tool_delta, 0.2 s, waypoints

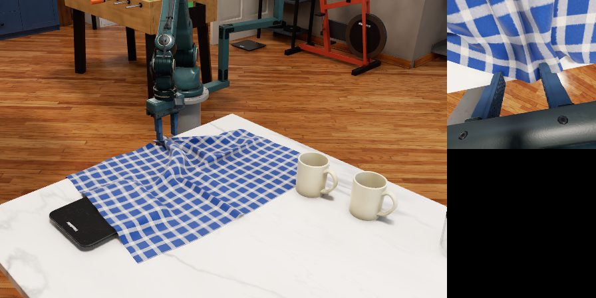R -157 675 1333, 0 100 1, -72 1 -70, 45. Camera 1613, 1 48 88, 100 -2 0

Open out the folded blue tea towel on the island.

R505491477500500500497
